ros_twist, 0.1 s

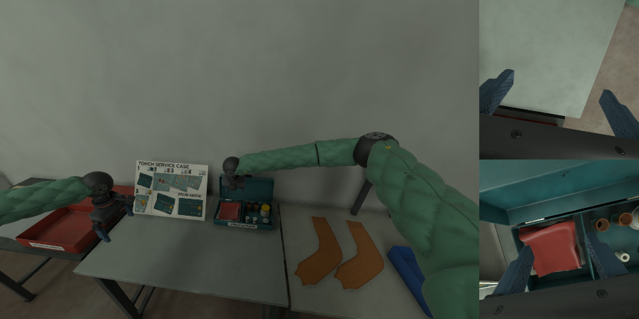R 814 -7 147, 29 -5 -95, -18 -98 0, 68. L 602 460 172, 0 0 -100, -98 18 0, 110. Camera 155 1 719, 87 -4 -49, -5 -100 0

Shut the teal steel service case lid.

right_twist: {linear: {x: 0.003, y: -0.049, z: 0.127}, angular: {x: -0.03, y: -0.05, z: 0.02}}
right_gripper: {position: 0.073}
left_twist: {linear: {x: 0.000, y: 0.001, z: 0.000}, angular: {x: 0.00, y: 0.00, z: 0.00}}
left_gripper: {position: 0.110}
